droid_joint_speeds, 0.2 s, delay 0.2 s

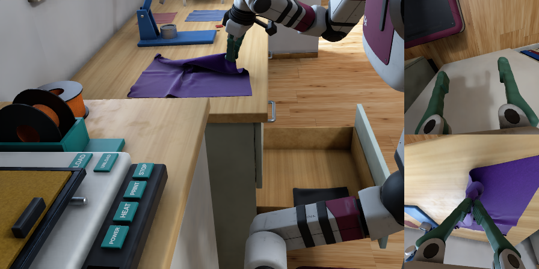R joints 3 46 130 33 -111 45, 379 -420 826, 28 -23 -93, 39 91 -11, 2. L joints -7 -10 79 -11 -73 0, 283 212 514, 0 0 -100, 0 100 0, 100. Torso joints 664. Camera 275 648 1239, 17 -83 -53, -99 -14 -9

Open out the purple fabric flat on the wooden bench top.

[-0.15, 0.16, -0.44, -0.03, 0.13, -0.53, 1.00, 0.00, 0.01, -0.01, 0.01, 0.00, 0.00, 0.00, 0.000]
